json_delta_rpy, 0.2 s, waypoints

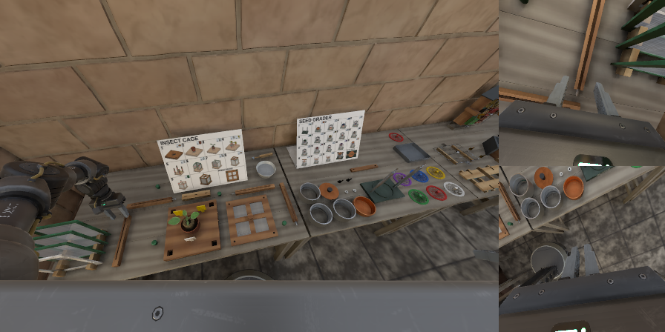R 208 -601 355, 34 0 -94, 0 -100 0, 11. L 421 606 73, -26 -6 -96, -21 98 0, 48. Base. Head 0 52. Camera 125 0 827, 62 0 -79, 0 -100 0

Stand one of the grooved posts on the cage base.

{"right": {"position": {"x": 0.1, "y": 0.1, "z": 0.0}}, "left": {"position": {"x": -4.9, "y": -0.9, "z": -25.2}, "rotation": {"roll": 0.1, "pitch": 0.0, "yaw": 0.0}}}
